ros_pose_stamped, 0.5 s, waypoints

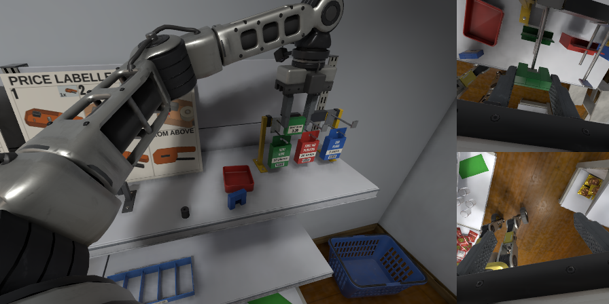R 388 -383 244, 0 0 -100, 0 -100 0, 110. L 543 218 193, 2 3 -100, 82 -57 0, 45. Base. Head 41 32. Camera 108 58 377, 64 55 -53, 65 -76 0
right_pose: {position: {x: 0.3883, y: -0.3833, z: 0.2442}, orientation: {x: -1.000, y: 0.000, z: 0.000, w: 0.000}}
right_gripper: {position: 0.1100}
left_pose: {position: {x: 0.5428, y: 0.2184, z: 0.1931}, orientation: {x: -0.887, y: -0.462, z: -0.014, w: 0.007}}
left_gripper: {position: 0.0454}
base: {forward: 0.0000, left: 0.0000, turn_left: 0.000}
head: {pan: 0.707, tilt: 0.560}

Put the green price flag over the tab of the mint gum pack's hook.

right_pose: {position: {x: 0.3887, y: -0.3840, z: 0.2446}, orientation: {x: -1.000, y: 0.000, z: 0.000, w: 0.000}}
left_pose: {position: {x: 0.5430, y: 0.2212, z: 0.1811}, orientation: {x: -0.886, y: -0.463, z: -0.016, w: 0.006}}
left_gripper: {position: 0.0397}
base: {forward: -0.0004, left: 0.0001, turn_left: 0.000}
